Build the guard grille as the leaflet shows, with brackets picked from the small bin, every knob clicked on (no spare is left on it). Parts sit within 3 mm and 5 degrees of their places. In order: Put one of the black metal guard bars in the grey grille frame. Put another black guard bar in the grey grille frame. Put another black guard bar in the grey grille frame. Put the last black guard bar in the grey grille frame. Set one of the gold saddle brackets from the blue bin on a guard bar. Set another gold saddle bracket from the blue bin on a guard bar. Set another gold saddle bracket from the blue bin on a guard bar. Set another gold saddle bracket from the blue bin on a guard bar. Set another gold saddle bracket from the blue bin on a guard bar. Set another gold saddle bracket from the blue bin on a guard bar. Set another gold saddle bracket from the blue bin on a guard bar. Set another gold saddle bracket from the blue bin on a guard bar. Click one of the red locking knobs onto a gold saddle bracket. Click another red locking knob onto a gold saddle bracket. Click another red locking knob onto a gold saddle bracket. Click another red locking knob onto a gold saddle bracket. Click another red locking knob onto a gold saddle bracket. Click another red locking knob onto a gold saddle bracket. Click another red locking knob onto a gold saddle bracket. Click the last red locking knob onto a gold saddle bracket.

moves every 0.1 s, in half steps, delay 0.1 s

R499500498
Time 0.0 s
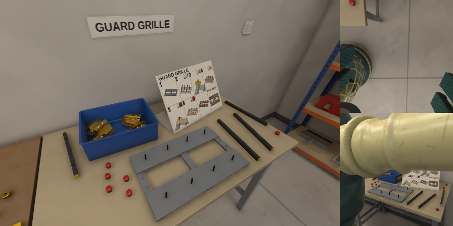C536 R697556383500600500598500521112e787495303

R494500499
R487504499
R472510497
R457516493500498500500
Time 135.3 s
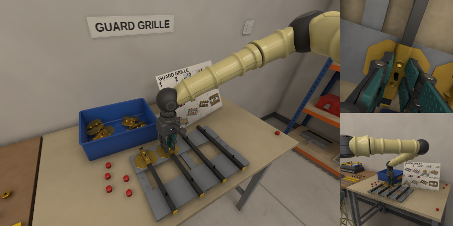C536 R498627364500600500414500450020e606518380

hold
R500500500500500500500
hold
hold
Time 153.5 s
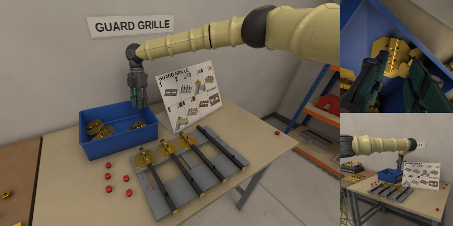C536 R462607411502596473580483443033e565517381

R496546491
R499530491
R500518493
hold
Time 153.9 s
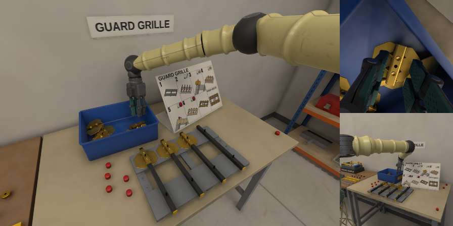C536 R460616410502596474582483446033e563520381

R501502497
hold
hold
hold
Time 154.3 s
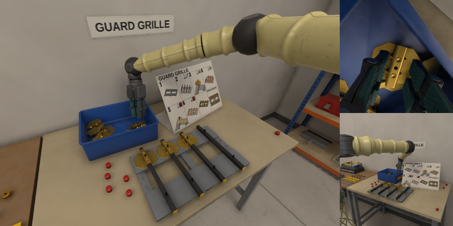C536 R460617410502597474582483446033e563520381

hold
R499500498
R501502497500500500503
R502508496
R502512496501500502494
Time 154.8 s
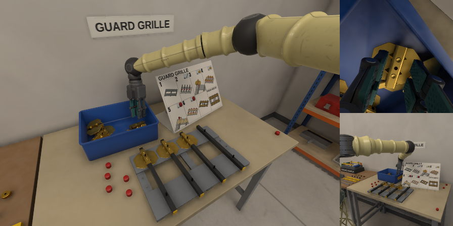C536 R461619410502597474582484445035e563520381

R504516495
R506518494500500500500
R504520492
R502520492
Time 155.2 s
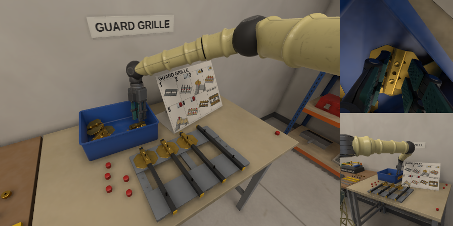C536 R461622409502597474582484446029e564522381

R502520492
R500518493
R500514493500500500503
R498510494500500500503
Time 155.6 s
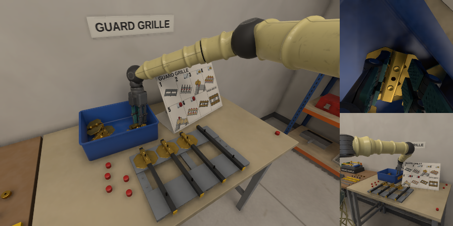C536 R462626407502597474582484446032e563523381

R499506496500500500497
R501504497
hold
hold
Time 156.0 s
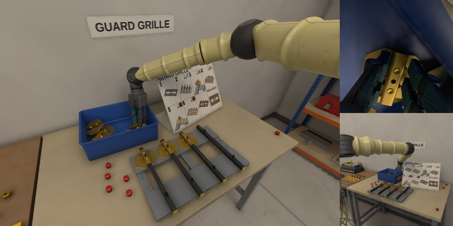C536 R462628407502597474582484446029e563524380

hold
hold
hold
R499498498500500500472
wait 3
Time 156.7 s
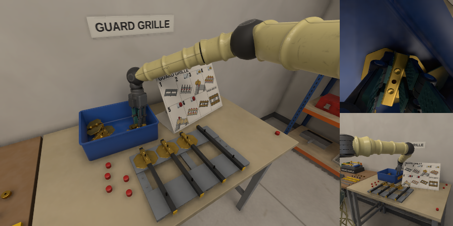C536 R461628407502596474582484446020e562524380

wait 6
R494498502
R488496508
R479490519
R469482525
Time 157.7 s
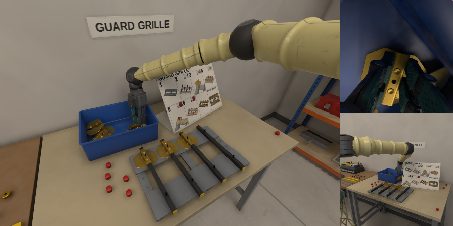C536 R460628409502596474582484446020e559524380

R464466519
R466448506
R474428498503498501500
R483418492503496501500e508474504
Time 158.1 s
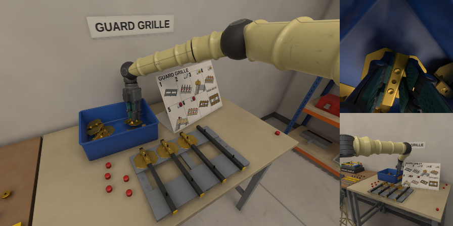C536 R452617412502597474583484446020e554521379

R492414491501490502500
R499416491501484502500
R509428485504482502500
R523444473504480502500
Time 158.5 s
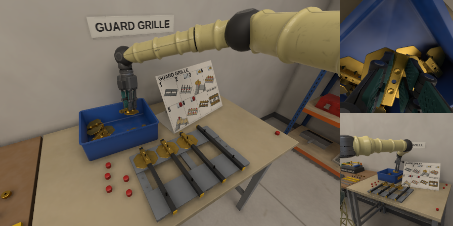C536 R451602410503597476587486453020e559514381

R540466459504478502500
R551486447502476503500
R557496441502476503500
R558498438504476502500
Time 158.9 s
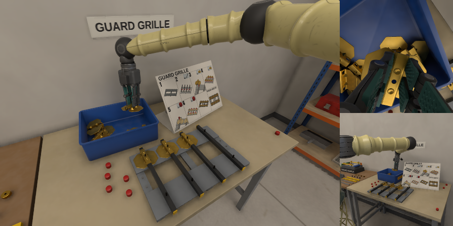C536 R462596400504598481595490470020e573511382

R560498439504476502500
R561498440502474503500
R564498441502474503500
R566498444504476502500
